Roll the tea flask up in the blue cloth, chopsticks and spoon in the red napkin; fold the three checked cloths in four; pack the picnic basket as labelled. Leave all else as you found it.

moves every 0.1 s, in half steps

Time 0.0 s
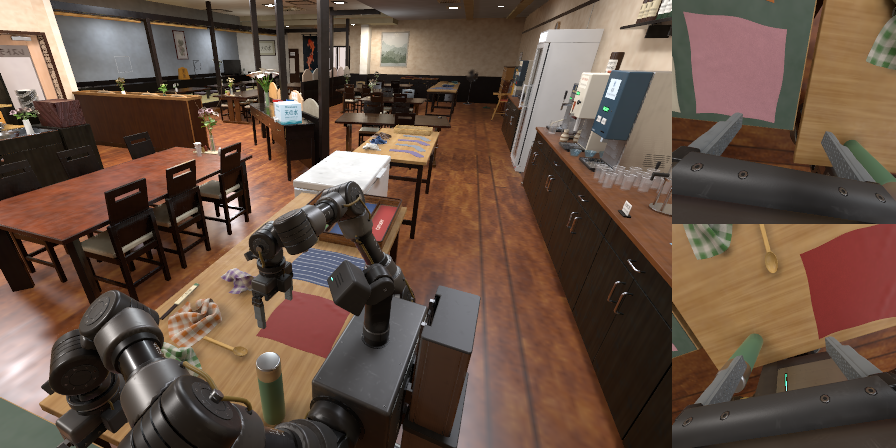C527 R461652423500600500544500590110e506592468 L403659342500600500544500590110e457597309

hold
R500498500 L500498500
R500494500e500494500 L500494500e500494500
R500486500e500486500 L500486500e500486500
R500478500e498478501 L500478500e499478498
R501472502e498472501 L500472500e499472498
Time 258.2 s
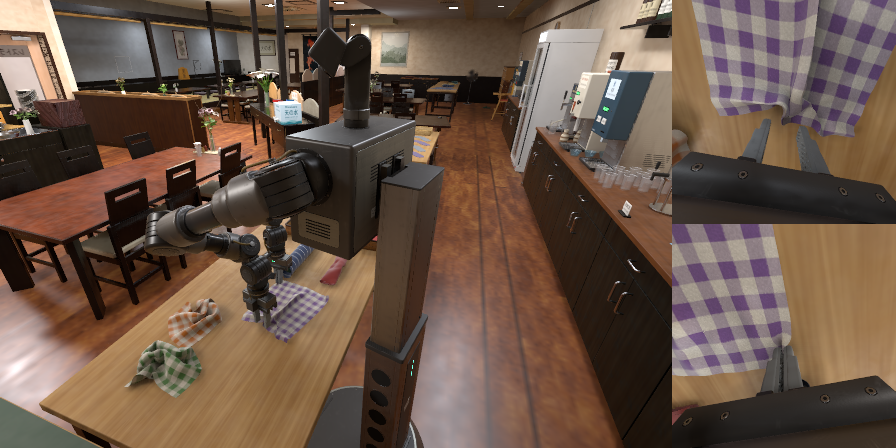C527 R443710532500600500407500537002e475604570 L438703467500600500583500445034e393602439

L452462525500478500500
L442464532500474500500e478454496
L445468530499476498500
L458474524500482500500
L479486512500490500500
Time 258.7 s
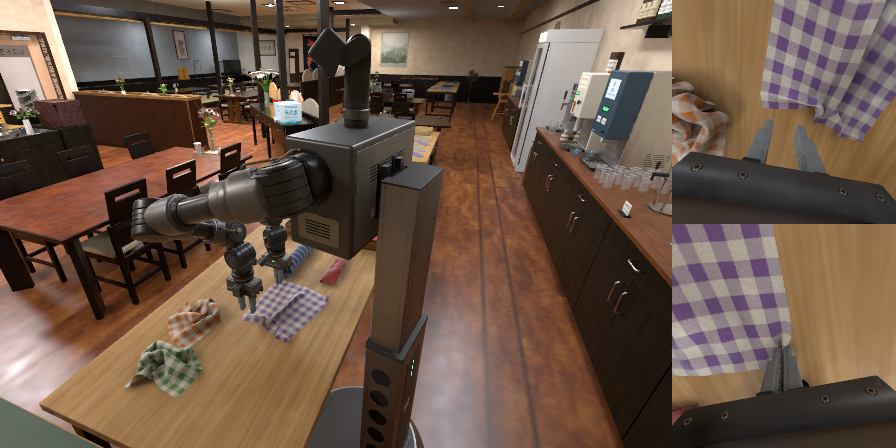C527 R443710532500600500407500537002e475604570 L426695474500600500592500462031e388592438

hold
hold
hold
L490526514
L483550528
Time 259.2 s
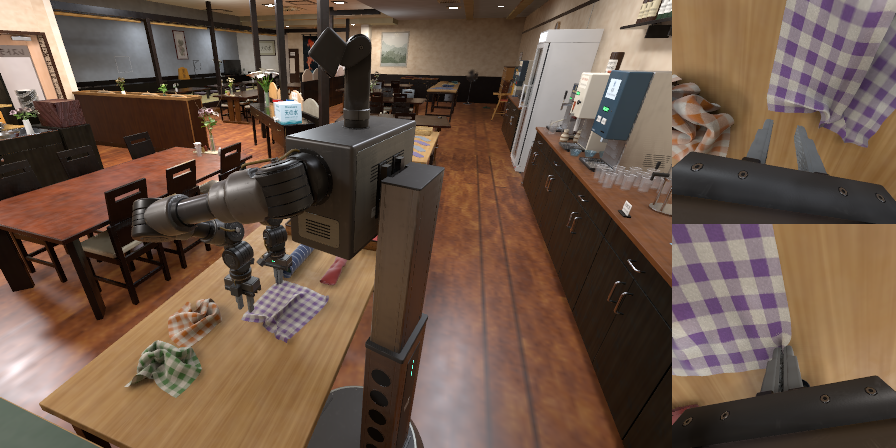C527 R443710532500600500407500537002e475604570 L424697476500600500593500464031e388593438

L482564534
L485560532
L491542518
L497522507
L498510501
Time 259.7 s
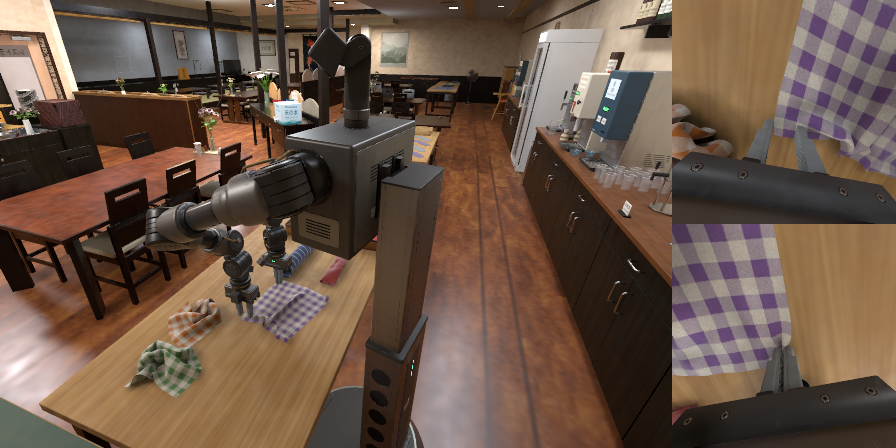C527 R443710532500600500407500537002e475604570 L421708481500600499593500463031e393600441

L500510500
L500510500
L500510500500500500495e503500505
L502506499
L503504498500500500493
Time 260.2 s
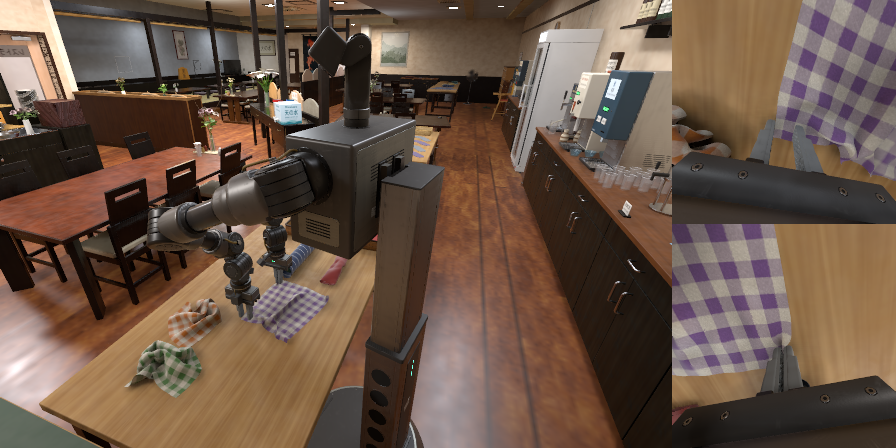C527 R443710532500600500407500537002e475604570 L421710481500600500593500463021e394601442

hold
L503504498500500500497
L505504497
L508504497500500500495
L508504497
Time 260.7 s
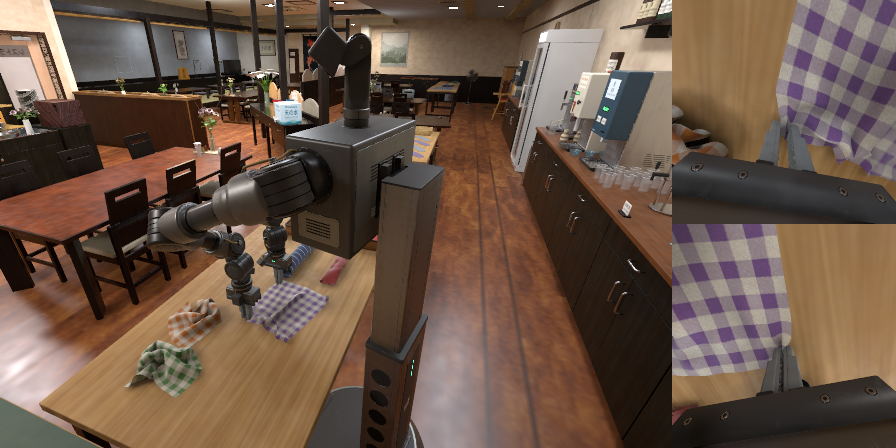C527 R443710532500600500407500537002e475604570 L422710481500600500593500463012e394601442

L505504497500500500497
L505506497
L505506497499500498497
L507506496
L507506496
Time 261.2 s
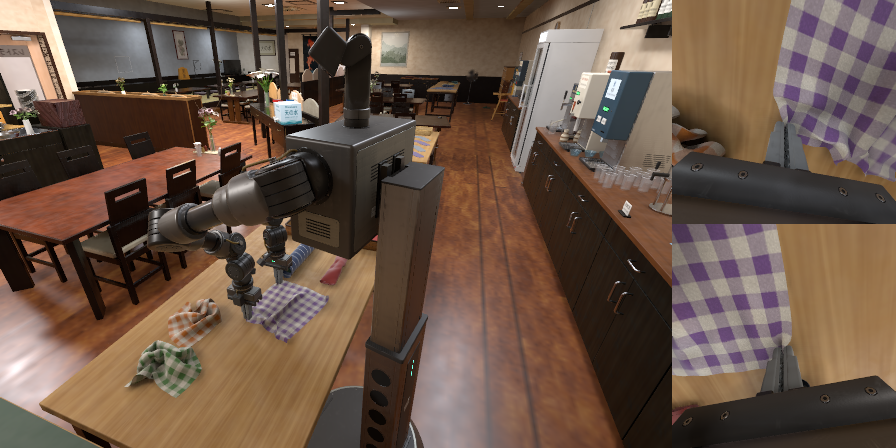C527 R443710532500600500407500537002e475604570 L423710480500600500593500464003e394602442

hold
L503506498500500500495
hold
hold
hold
R498490501 L499492496
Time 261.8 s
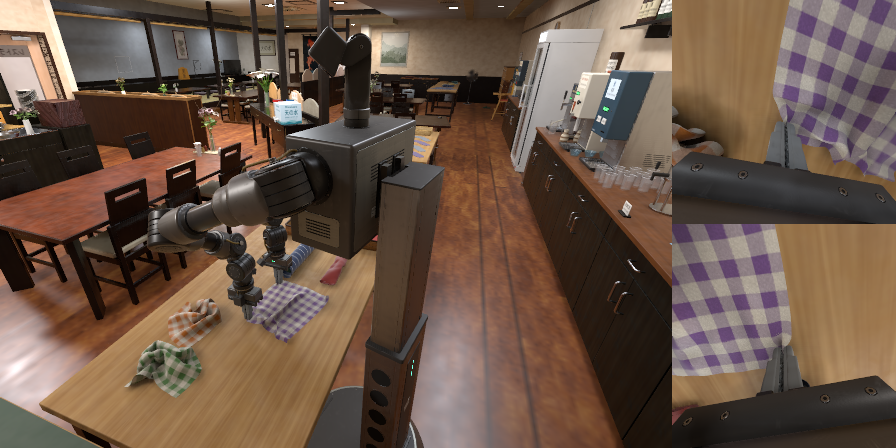C527 R443710532500600500407500537002e475604570 L424710480500600500593500464002e394602441

R499474503 L497476495
R498454501 L490456500
R498442501 L488442501
R496438501 L488438503
R494442502 L491440504e483454507
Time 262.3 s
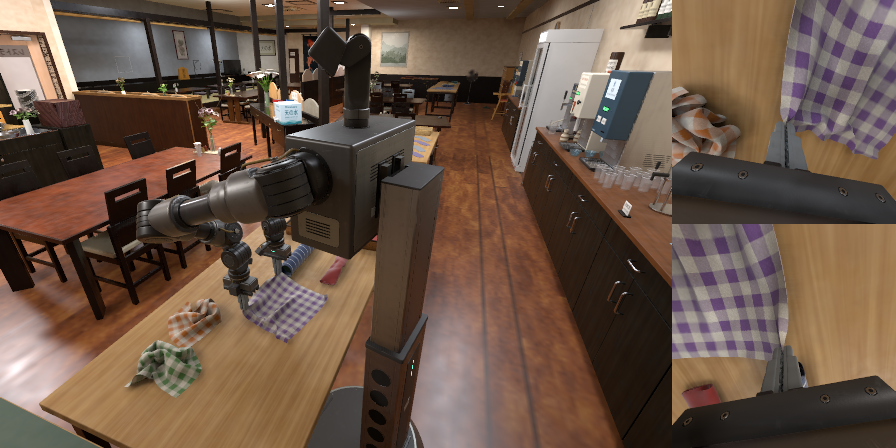C527 R442698533500600500407500537002e474598574 L421699480500600500593500464002e390594440

R491442504e490458514 L491440504
R490440507e489454512 L491440504
R489434505 L489436505
R489434502 L491434504
R488428503 L489426505
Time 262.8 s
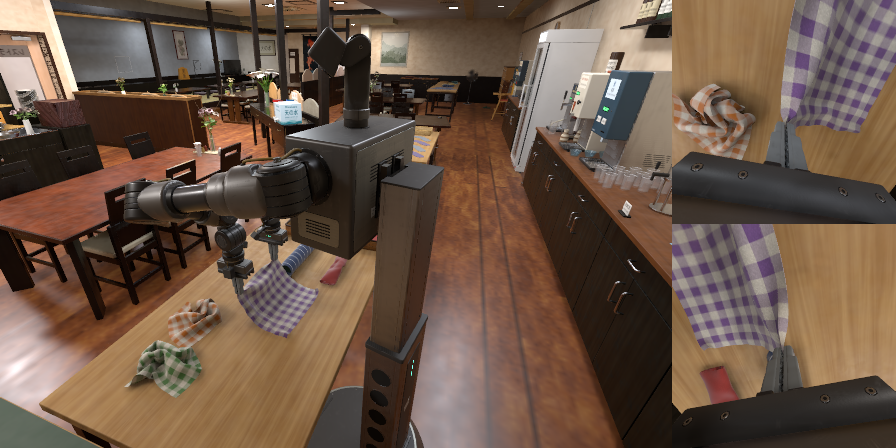C527 R439681534500600500407500537002e472587578 L418681481500600500593500464002e386582440

R486424505e487434509 L487422506
R487420506e485420506 L485422506
R487420506e489420505 L485424506
R486418507e492414503 L485422506
R484420508e497418502 L485422506
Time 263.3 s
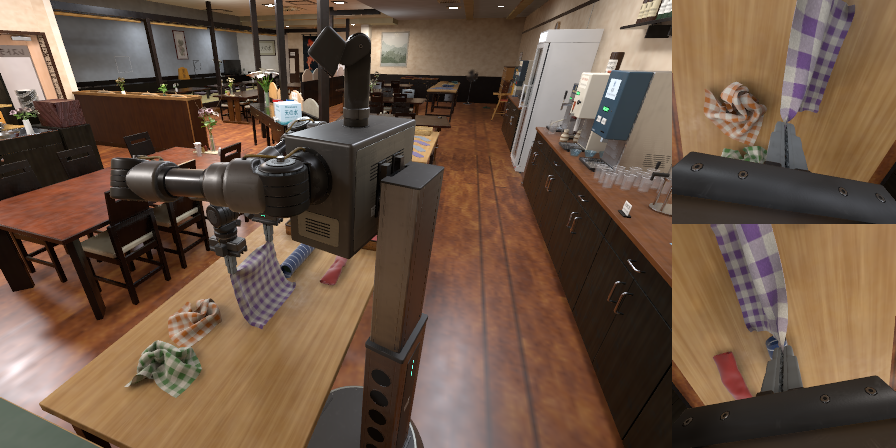C527 R436660535500600500407500537002e469568579 L414660482500600500593500464002e383566438

R482418510e497418499 L481420508
R485424510e499418496 L481426508
R486436507e501432494 L483436507e504436495
R488454503e502458496 L488454503e506440501
R493476500e501482497 L494474502e507462503
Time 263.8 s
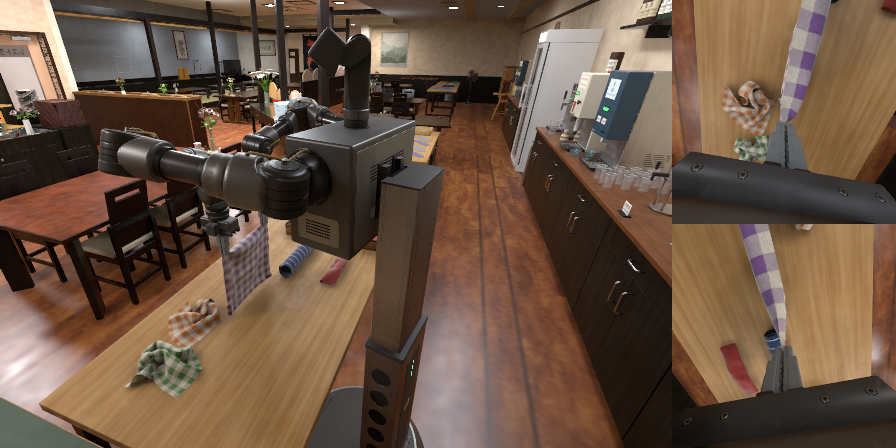C527 R432643537500600500407500537002e469550578 L410644484500600500593500464002e383550436

hold
hold
hold
R500500500
hold
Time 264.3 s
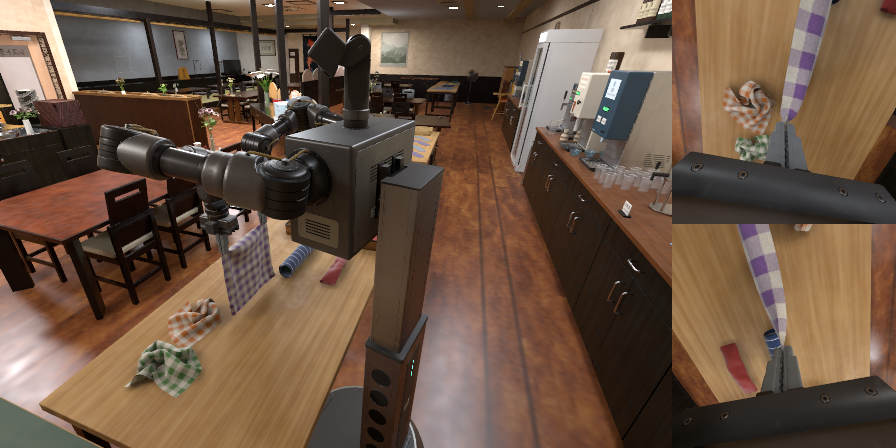C527 R432643537500600500407500537002e469549578 L410644484500600500593500464002e383548436

hold
hold
hold
hold
hold
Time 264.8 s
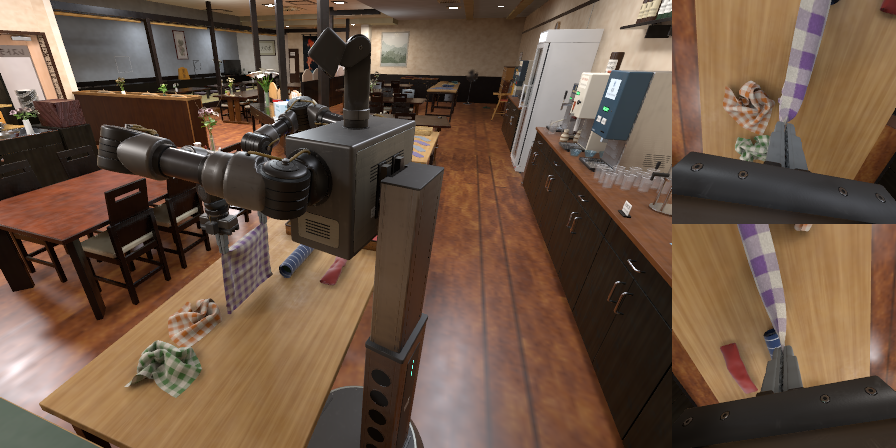C527 R432643537500600500407500537002e469549578 L410644484500600500593500464002e383548436

hold
hold
hold
hold
hold
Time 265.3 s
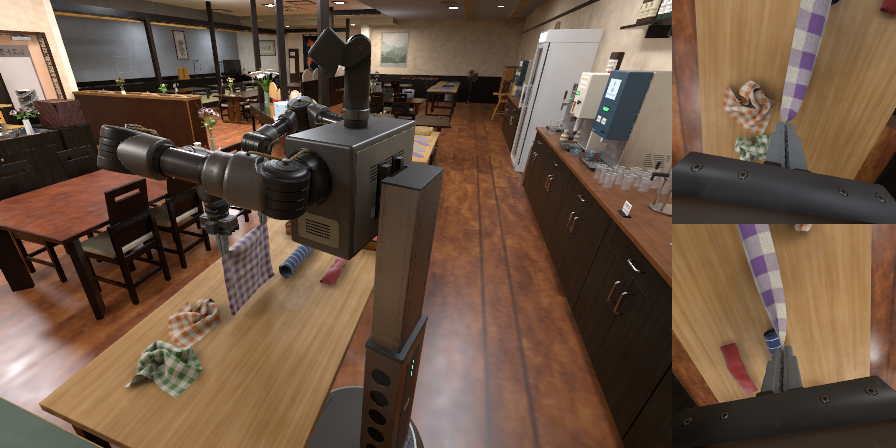C527 R432643537500600500407500537002e469549578 L410644484500600500593500464002e383548436

hold
hold
hold
hold
hold
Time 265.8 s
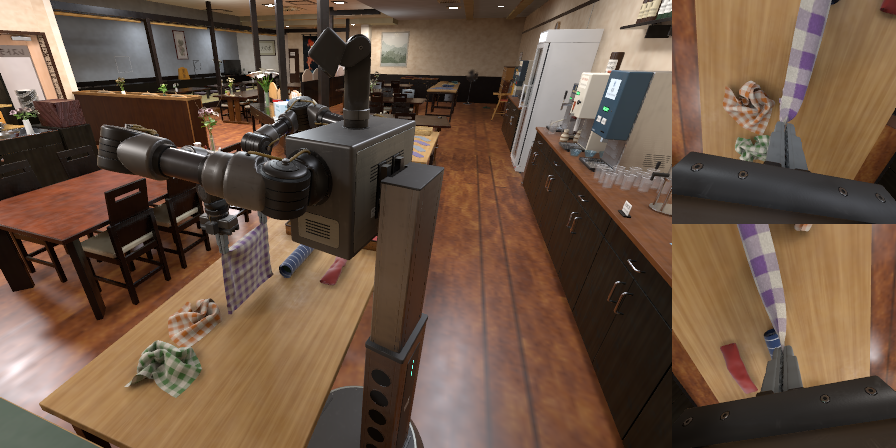C527 R432643537500600500407500537002e469549578 L410644484500600500593500464002e383548436

hold
hold
hold
hold
hold
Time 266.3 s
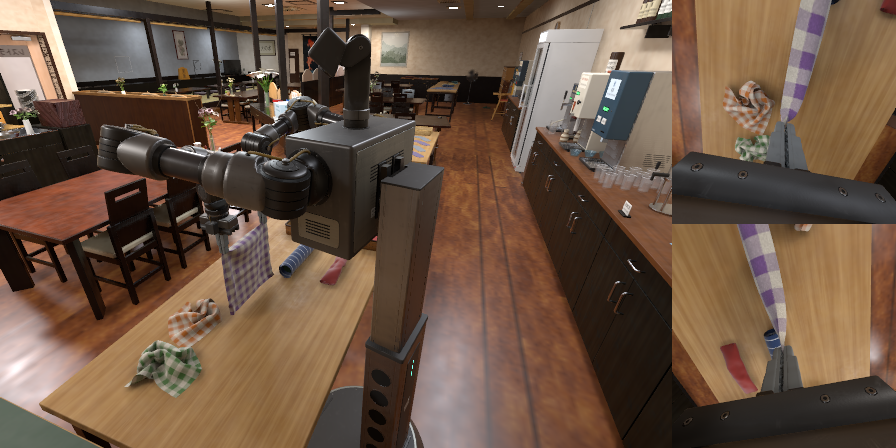C527 R432643537500600500407500537002e469549578 L410644484500600500593500464002e383548436

hold
hold
L500502500
R502510499 L502510499
R505522497 L507522496
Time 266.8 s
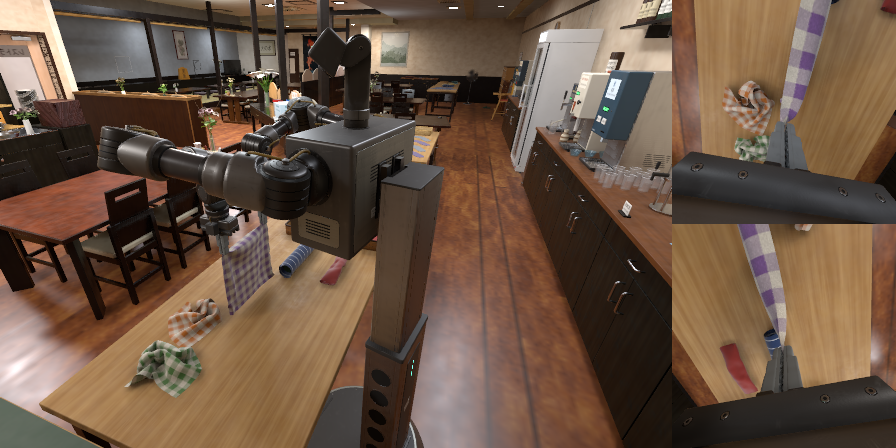C527 R432644537500600500407500537002e469549578 L410645484500600500593500464002e383549437

R511534495 L513534494
R517542493 L519542492
R525546490 L523544491
R530542487 L528540491
R533542485 L534540489
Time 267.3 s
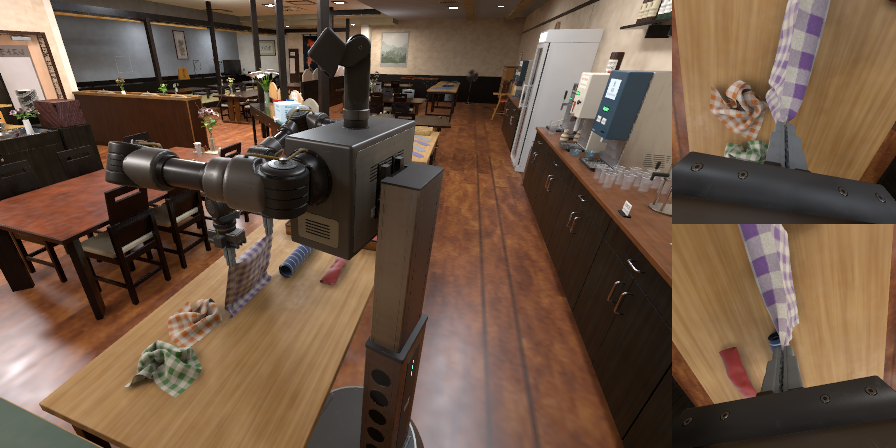C527 R438655535500600500407500537002e468557579 L416656482500600500593500464002e383557439

R535544484 L539542486
R539546483 L543546481
R544548482 L544550480e510542522
R545552481e502538499 L547552480
R545552481 L545552481
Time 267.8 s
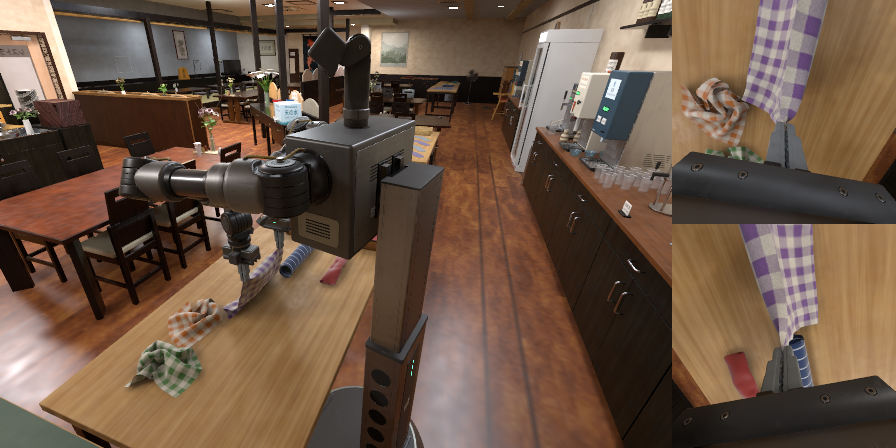C527 R448668530500600500407500537002e469568579 L427668477500600500593500464002e385568444

R546550483 L545550481
R547546480 L544548482
R546542483 L542542484
R543538485 L542540484
R543538485 L544538482
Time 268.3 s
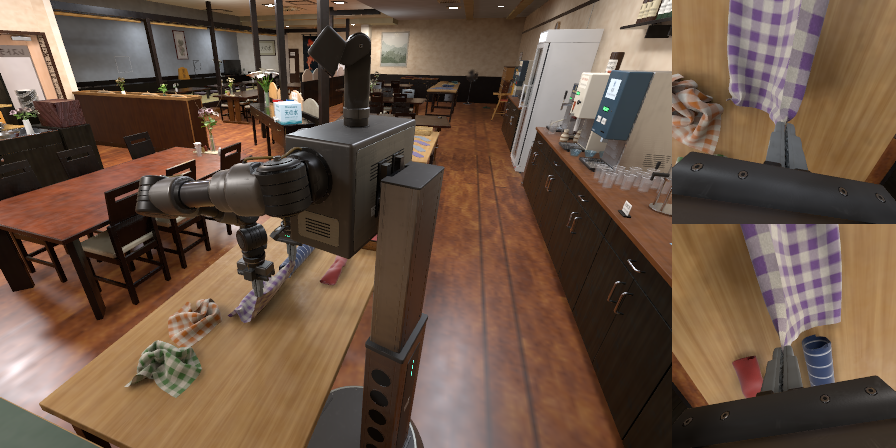C527 R460679526500600500407500537002e470579578 L438680473500600500593500464002e389581448

R539536483 L542536484
R530530484 L533530485
R522524490 L524522489
R511512495 L513512494
R503504498
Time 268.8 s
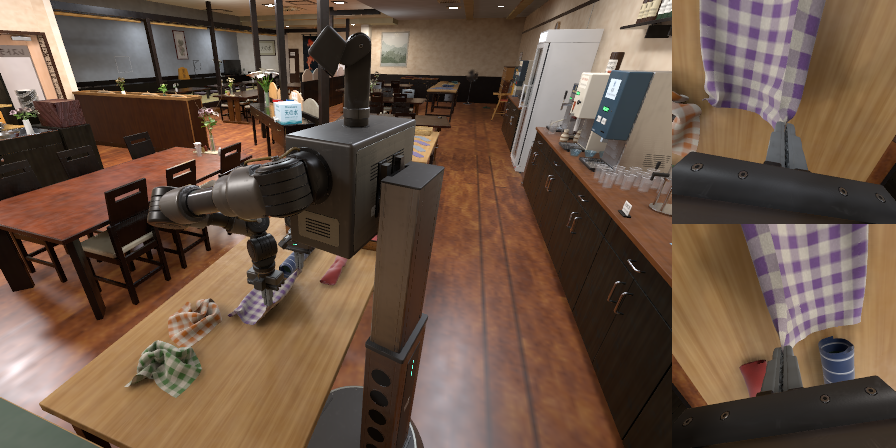C527 R466685523500600500407500537002e471586577 L445686470500600500593500464002e393590451

hold
R500500500
hold
R497500502 L494500502
R487500506e496492501 L485498503
R475500510e496488501 L474498508
R463500513e497488502 L465498512
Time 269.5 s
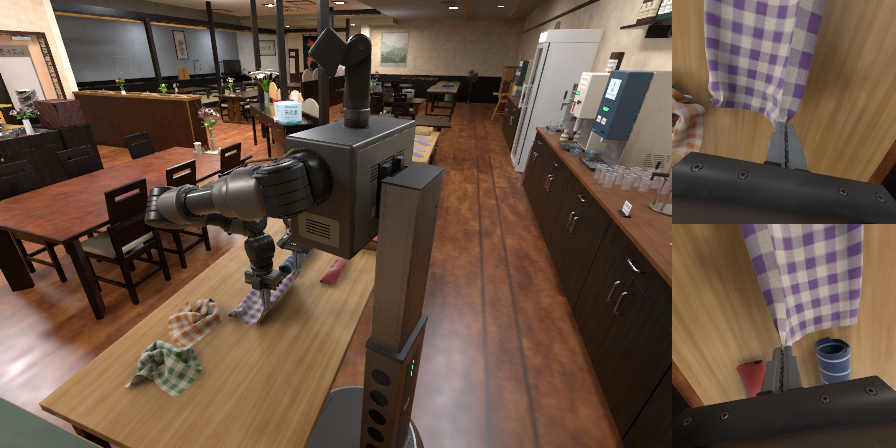C527 R464686525500600500407500537002e471585577 L442686471500600500593500464002e392589449

R457502515 L455502516
R454508517 L452508518
R452512518 L452512518e488488482
R449516520 L452516518
R450522522 L452522518
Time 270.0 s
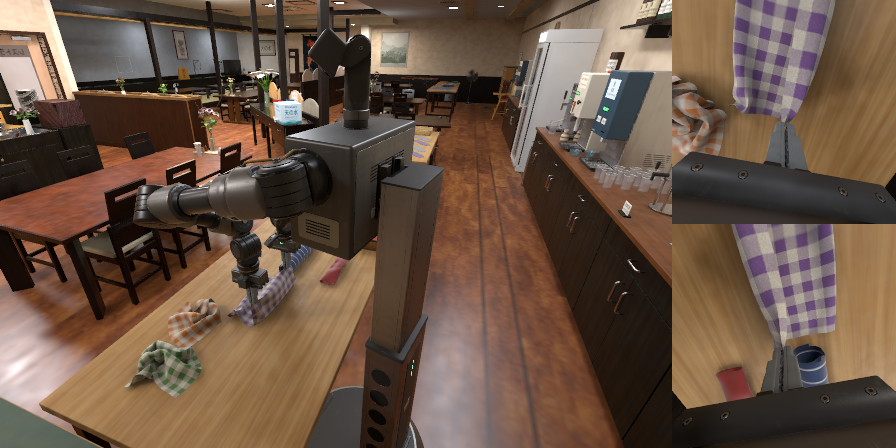C527 R451688529500600500407500537002e470585576 L430688475500600500593500464002e388586444

R451528521 L452526518
R456532520 L455532519
R459536518 L458538516
R464540518 L464540515
R469542514e493520478 L469536511
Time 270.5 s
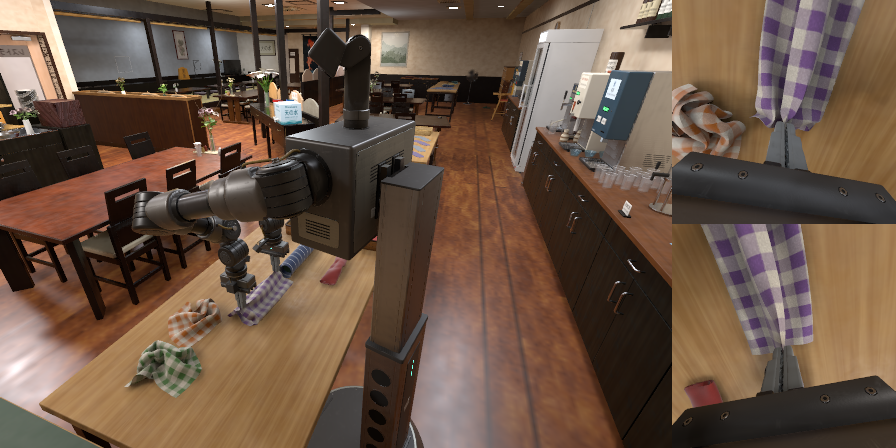C527 R440697534500600500407500537002e469590572 L419697480500600500593499463002e388590441

R475540510 L473532511
R477538506 L478532510
R482534505 L481526508
R486526505 L487520506
R492518503 L493512504
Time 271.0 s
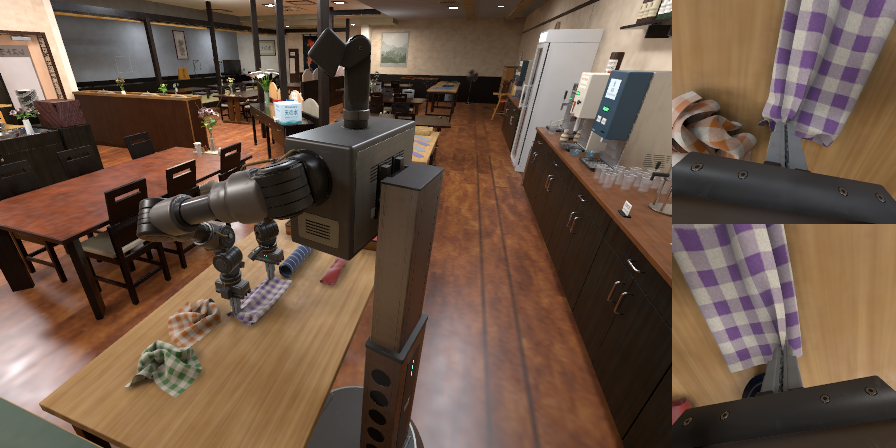C527 R434705535500600500407500537002e468595567 L413704482500600500593500463002e390594441

hold
hold
hold
hold
R500500500500500500514 L497500499500500500515
R498500501500500500510 L496500501500500500511
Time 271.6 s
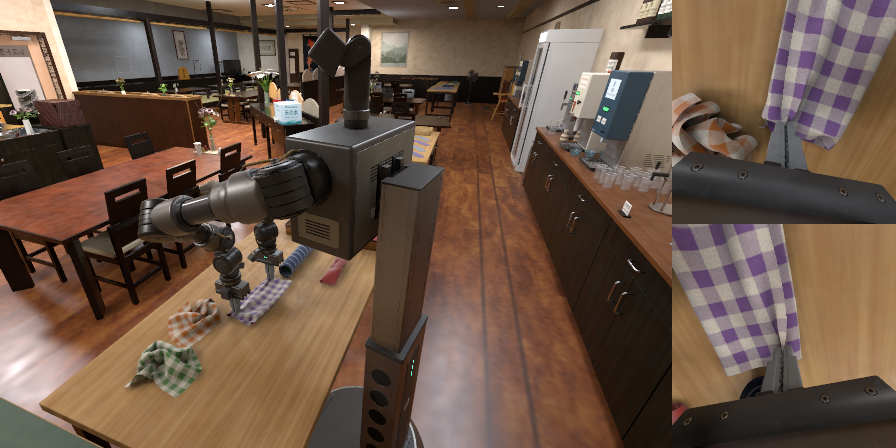C527 R434707536500600500407500537002e468596566 L413705482500600500593500464002e390595441

R497500502 L496500501
R494502502500500500511 L497502502500500500513
R494502502 L495502503
R494502502500500500506 L494502502500500500507
R492502503 L491502504e503494508
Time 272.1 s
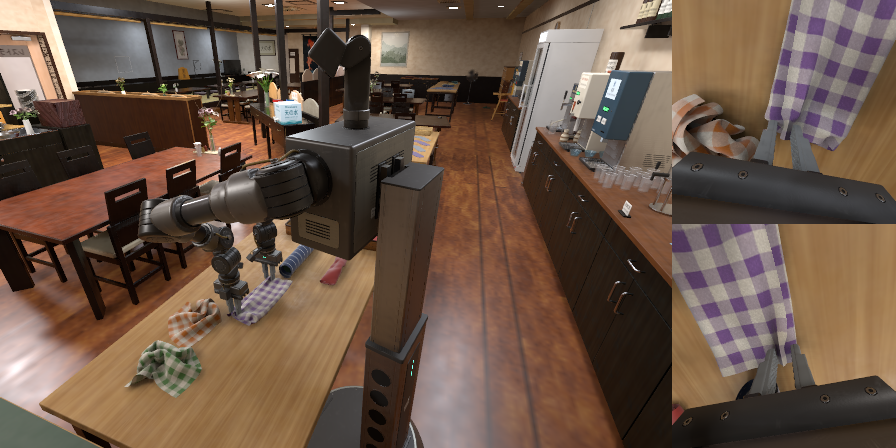C527 R432707536500600500407500537020e467596565 L411705483500600500593500463020e390595441

R488502503e501506494 L489504505
R486500505 L486504507
R484502508 L483504507
R481500508 L480502509
R481500508500500500507 L482504505500500500508
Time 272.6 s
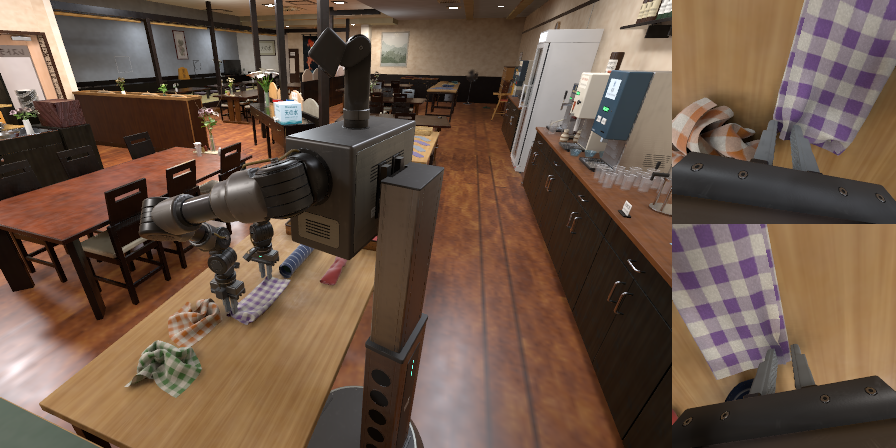C527 R429708538500600500407500537020e467597563 L408706484500600500593500464020e391594443

R485496506 L485498503
R488488503500500500508 L488490503500500500513
R494480502 L491480504
R498472501 L498474501500500500503
R506466505 L507470496500506500500
